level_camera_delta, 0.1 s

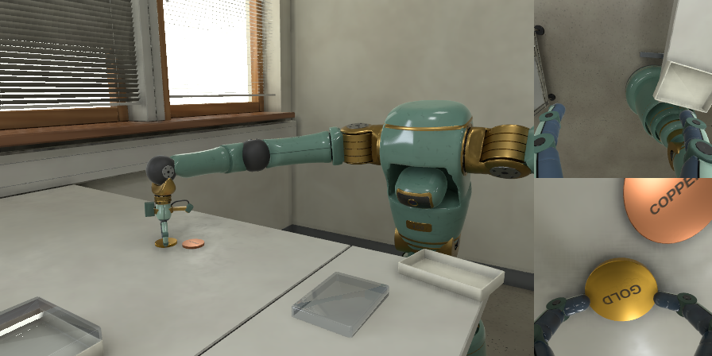R -244 328 872, -3 100 0, 30 0 -95, 43, tips 0 -28 86, 0 26 86. L 433 117 535, 0 100 0, -80 0 60, 83, tips 0 50 96, 0 -49 97. Camera 331, 0 20 98, 100 2 0

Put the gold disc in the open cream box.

R503501498500500498486t500504500i500495498 L500500500
